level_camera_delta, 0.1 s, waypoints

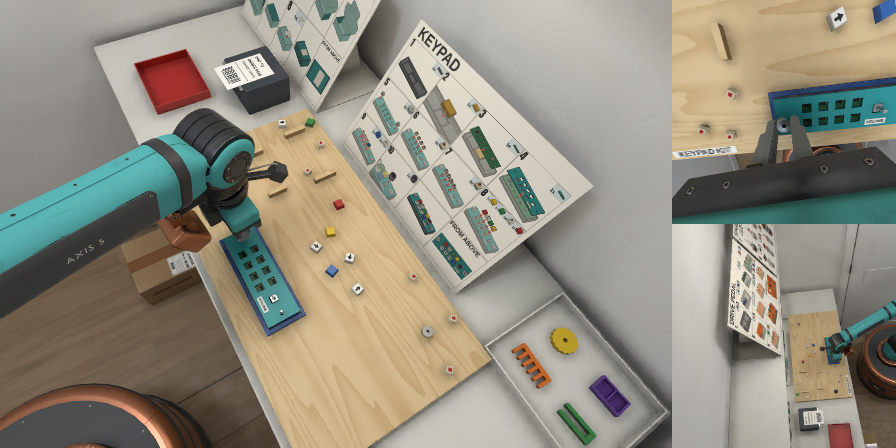R -131 647 338, 0 100 0, 60 0 -80, 19. Camera 721, 6 87 48, 100 -7 0

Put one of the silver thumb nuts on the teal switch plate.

R500511500500502500482
